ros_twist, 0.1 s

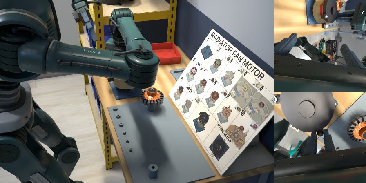R 369 -25 120, 0 1 -100, 81 -58 -1, 17. L 302 217 178, 19 -79 -59, -24 -62 75, 110. Base. Camera 139 -965 711, 24 78 -57, 96 -29 1

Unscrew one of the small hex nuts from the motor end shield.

right_twist: {linear: {x: 0.000, y: 0.000, z: 0.000}, angular: {x: 0.00, y: 0.00, z: -1.16}}
right_gripper: {position: 0.017}
left_twist: {linear: {x: 0.000, y: 0.000, z: 0.000}, angular: {x: 0.00, y: 0.00, z: 0.00}}
left_gripper: {position: 0.110}
cmd_vel: {linear: {x: 0.000, y: 0.000}, angular: {z: 0.00}}
